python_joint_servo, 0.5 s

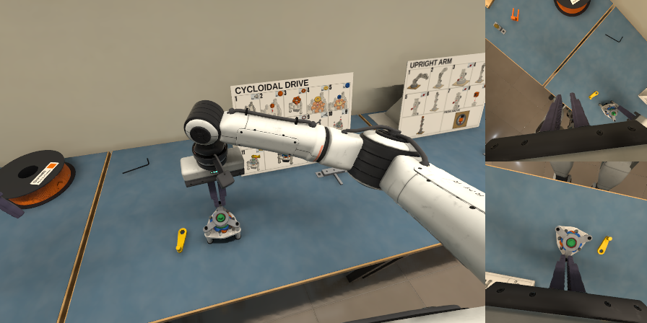R joints 69 9 -78 87 69 -98 66, 441 8 95, 0 -1 -100, -13 99 -1, 6. L joints 110 73 -84 125 -70 107 -71, 330 311 305, 0 0 -100, 82 -58 0, 21. Torso joints 385. Base. Head -9 48. Camera 148 -12 572, 66 -10 -74, -15 -99 0
right.servo_j([1.206, 0.161, -1.353, 1.510, 1.198, -1.704, 1.156])
right.gripper.move(0.006)
left.servo_j([1.920, 1.279, -1.462, 2.174, -1.220, 1.873, -1.231])
left.gripper.move(0.021)
torso.move(0.385)
base.move(0.000, 0.000, 0.000)
head.move(-0.149, 0.839)

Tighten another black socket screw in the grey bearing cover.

right.servo_j([1.115, 0.139, -1.245, 1.507, 1.092, -1.780, 2.209])
right.gripper.move(0.004)
left.servo_j([1.918, 1.279, -1.464, 2.174, -1.223, 1.871, -1.232])
torso.move(0.386)
head.move(-0.151, 0.838)
